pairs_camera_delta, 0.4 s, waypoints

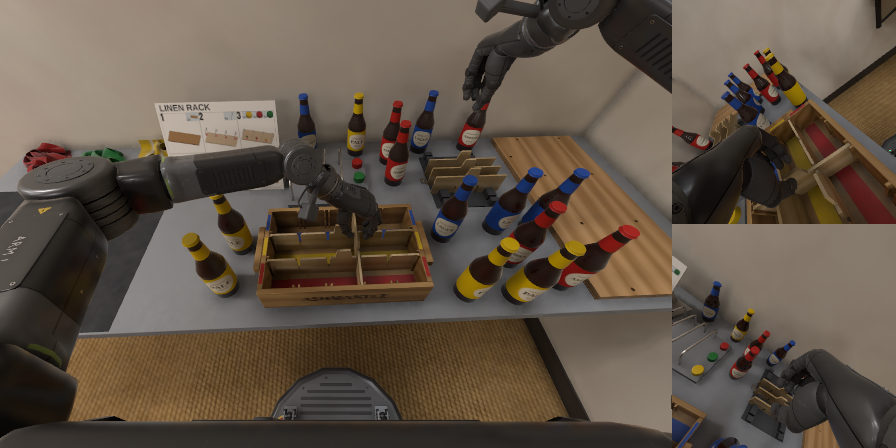R 263 -238 497, 0 56 83, -5 -83 56, 22, tips 15 28 124, 21 65 126, 4 65 126, -12 66 122, -28 68 109. L 50 21 596, 6 64 77, -100 4 4, 20, tips 15 -29 125, 21 -64 125, 4 -64 125, -12 -65 121, -28 -67 110. Base. Head 0 52. Camera 1414, 0 -61 -79

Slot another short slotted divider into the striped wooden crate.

R: position x=+0 y=+0 z=+0 rotation rx=+0.0 ry=+0.1 rz=-0.1 grip=+1 thumb thumb_x=+0 thumb_y=+0 thumb_z=+0 middle middle_x=+0 middle_y=+0 middle_z=+0 little little_x=+0 little_y=+0 little_z=+0 | L: position x=-80 y=-77 z=-99 rotation rx=-0.1 ry=+0.0 rz=+0.1 grip=-1 thumb thumb_x=+0 thumb_y=+0 thumb_z=+0 index index_x=+0 index_y=+1 index_z=+0 middle middle_x=+0 middle_y=+0 middle_z=+0 ring ring_x=+0 ring_y=+0 ring_z=+0 little little_x=+0 little_y=-1 little_z=+0 | base forward=+0 left=+0 turn_left=+0.0 | head pan=-0.1 tilt=+0.0
